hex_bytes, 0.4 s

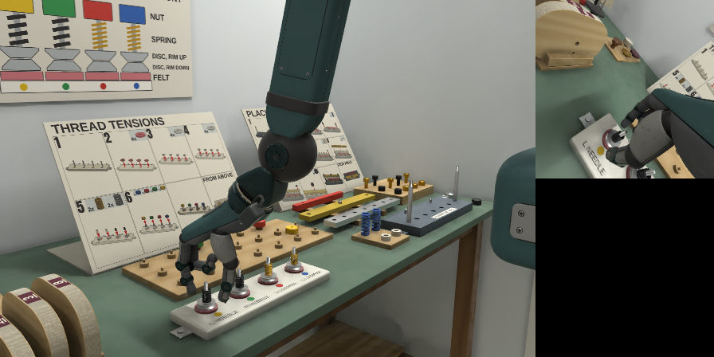R -88 294 641, -2 100 1, -91 -2 42, 23, tips 15 20 125, 15 74 126, 6 43 74. Camera 341, 0 20 98, 100 0 0

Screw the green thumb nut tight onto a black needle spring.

6AE91A6558208048ADC15800800800800800800800800800
